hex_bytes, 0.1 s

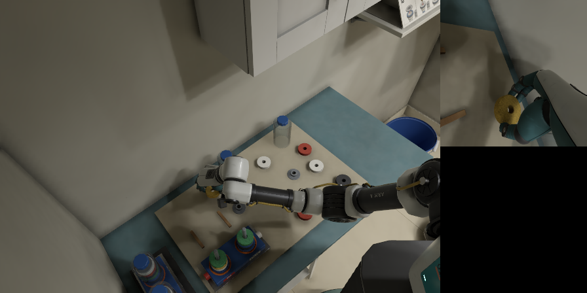R -147 1037 590, 5 99 17, -96 0 29, 43, tips 15 17 124, 23 76 126, 6 75 125, -10 40 62, -21 39 56. Base. Camera 1965, -9 80 60, 99 12 0

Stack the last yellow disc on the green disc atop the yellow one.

8A68477A6800800800B5E8008008008008008008008008008017FF7EE800800800800800800
